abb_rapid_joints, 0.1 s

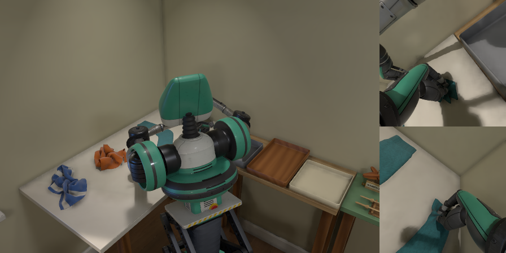R joints 80 45 -56 62 69 -60 -4, 713 -332 16, 0 0 -100, 97 25 0, 0, tips 16 33 124, 21 48 125, 7 48 124, -12 47 122, -28 49 109. L joints 95 -13 -89 72 62 -56 30, 452 -294 17, 1 -1 -100, -50 87 -1, 0, tips 14 -39 124, 22 -51 126, 2 -50 125, -12 -47 122, -28 -49 109. Torso joints 155. Base. Camera -921 565 1072, 75 -42 -51, -49 -87 0
T_ROB_R: MoveAbsJ [79.9,44.7,-55.7,62.3,69.1,-59.8,-3.5], vmax, fine, tool0;
T_ROB_R: g_MoveTo 0.0;
T_ROB_R: Set_thumb [16.0,33.5,124.3];
T_ROB_R: Set_index [21.5,47.6,124.7];
T_ROB_R: Set_middle [6.7,47.9,124.3];
T_ROB_R: Set_ring [-12.4,47.1,122.0];
T_ROB_R: Set_little [-27.7,48.9,109.4];
T_ROB_L: MoveAbsJ [94.5,-12.5,-89.4,72.4,62.3,-56.2,30.4], vmax, fine, tool0;
T_ROB_L: g_MoveTo 0.0;
T_ROB_L: Set_thumb [14.0,-38.7,124.4];
T_ROB_L: Set_index [21.7,-51.4,125.9];
T_ROB_L: Set_middle [1.5,-50.2,125.0];
T_ROB_L: Set_ring [-12.5,-46.8,122.0];
T_ROB_L: Set_little [-27.7,-48.8,109.1];
Set_torso [155.3];
Set_base [0.0,0.0,0.0];

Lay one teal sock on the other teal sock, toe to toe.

T_ROB_R: MoveAbsJ [80.7,45.8,-55.1,64.3,69.1,-61.5,-2.6], vmax, fine, tool0;
T_ROB_R: Set_thumb [20.3,73.0,103.3];
T_ROB_R: Set_index [17.7,25.9,112.5];
T_ROB_R: Set_middle [4.9,37.9,118.8];
T_ROB_R: Set_ring [-12.4,47.0,122.0];
T_ROB_R: Set_little [-27.5,48.4,109.4];
T_ROB_L: MoveAbsJ [95.7,-13.5,-87.8,71.0,64.1,-57.8,28.9], vmax, fine, tool0;
T_ROB_L: Set_thumb [20.4,-78.4,101.1];
T_ROB_L: Set_index [18.3,-27.6,113.7];
T_ROB_L: Set_middle [4.6,-39.1,118.9];
T_ROB_L: Set_ring [-12.4,-46.5,121.9];
T_ROB_L: Set_little [-27.5,-49.4,109.1];
Set_base [0.2,-0.1,0.0];
